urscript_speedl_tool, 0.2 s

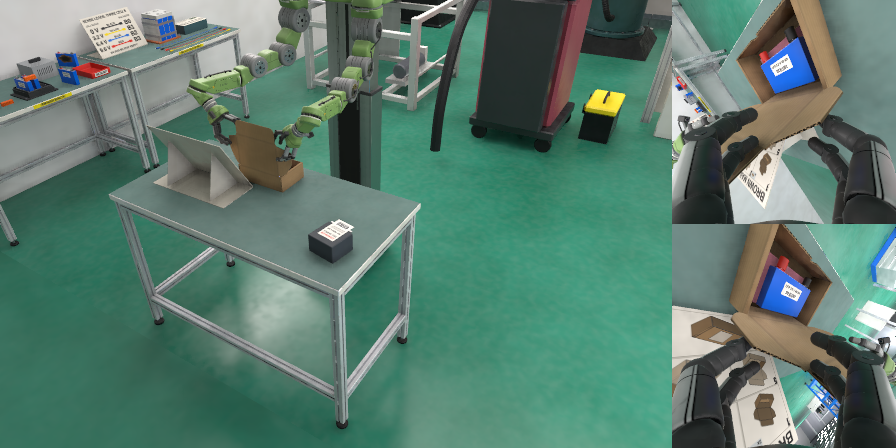R -470 980 2053, 58 72 -38, 79 -62 3, 61, tips 18 -39 147, 18 38 147, -18 39 147, -18 -38 147. L -261 981 1917, -57 73 38, 27 61 -75, 61, tips 18 40 147, 18 -37 147, -18 -39 147, -18 38 147. Base. Camera 1182, -2 58 82, 100 3 0

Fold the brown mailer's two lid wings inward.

speedl(in_tool([0.021, 0.021, 0.005, -0.07, -0.03, 0.66]), a=5) # right
rq_move(134) # right
set_thumb([0.000, 0.000, 0.000]) # right
set_index([0.000, 0.000, 0.000]) # right
set_middle([0.000, -0.003, -0.005]) # right
set_ring([0.000, 0.000, 0.000]) # right
speedl(in_tool([0.021, -0.016, 0.005, 0.10, -0.07, -0.66]), a=5) # left
rq_move(135) # left
set_thumb([0.000, 0.000, 0.000]) # left
set_index([0.000, 0.000, 0.000]) # left
set_middle([0.000, 0.000, 0.000]) # left
set_ring([0.000, 0.000, 0.000]) # left
set_base([0.000, 0.000, 0.00])
